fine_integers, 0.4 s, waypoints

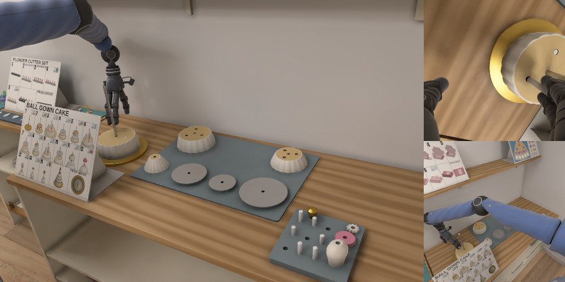R 902 79 111, -17 -9 -98, -89 -41 19, 149, tips 0 -86 176, 15 86 179, -15 85 178. Base. Camera -150 -1113 788, 72 49 -49, 52 -85 -10
90221,7914,11135,25043,-16023,-1453,14939,0,-8643,17643,1517,8555,17853,-1517,8535,17826,0,0,0

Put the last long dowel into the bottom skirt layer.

90244,7957,10252,25084,-16040,-1407,14938,0,-8691,17612,1517,8552,17757,-1517,8533,17749,-3,1,5
